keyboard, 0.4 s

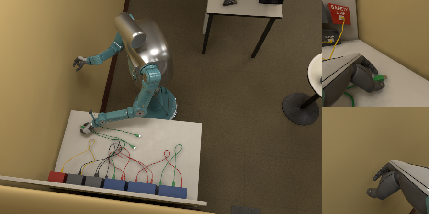R -724 1590 990, -69 57 -44, -54 0 84, 17, tips 15 25 125, 15 70 125, 6 43 74. L -674 1768 563, -64 70 32, 45 0 89, 17, tips 17 -24 125, 16 -69 126, 6 -43 75. Base. Camera 1781, -4 92 38, 100 4 0

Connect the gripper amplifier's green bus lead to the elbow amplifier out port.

R> x1 L> x6 thumb 0 -6 0 index -1 2 0
